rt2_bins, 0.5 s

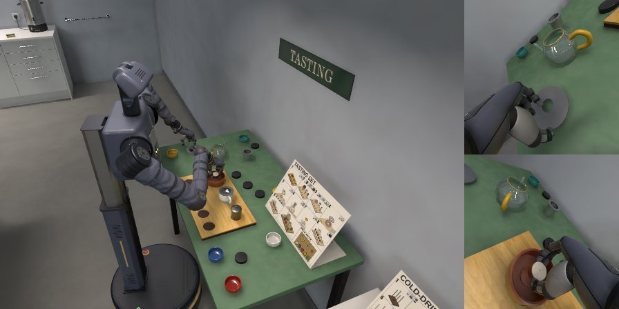R 394 195 74, 0 0 -100, 77 64 0, 31, tips 15 23 124, 23 69 125, 6 69 126, -10 42 56, -22 41 51. L 249 549 48, 0 0 -100, -98 -18 0, 29, tips 15 -16 124, 15 -78 125, 6 -43 74, -10 -41 66, -21 -39 59. Base. Camera 324 -1249 1186, 9 82 -56, 99 -11 0

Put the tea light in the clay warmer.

0 128 128 108 128 128 128 211 128 128 128 128 128 128 128 128 128 128 128 128 128 128 128 128 128 128 128 128 128 178 128 128 128 128 128 128 128 128 128 128 128 128 128 128 128 128 128 128
